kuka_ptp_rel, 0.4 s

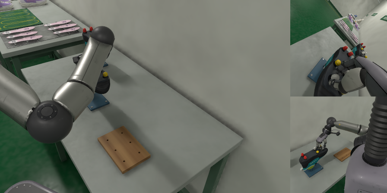R joints 147 112 43 119 100 76 143, 372 -302 183, -1 0 -100, 62 79 0, 10, tips 14 27 104, 19 49 105, 6 50 106, -8 36 47. Torso joints 778. Base. Camera -194 -743 619, 73 31 -61, 40 -92 2

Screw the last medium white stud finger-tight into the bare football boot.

PTP_REL {A1 0.61, A2 -3.05, A3 -1.50, A4 -4.00, A5 6.48, A6 1.23, A7 -10.03}
GRIP(16.5)
SET_thumb({thumb_x -2.0, thumb_y -18.7, thumb_z 4.8})
SET_index({index_x 1.4, index_y 10.2, index_z 3.1})
SET_middle({middle_x 1.2, middle_y 12.1, middle_z 4.1})
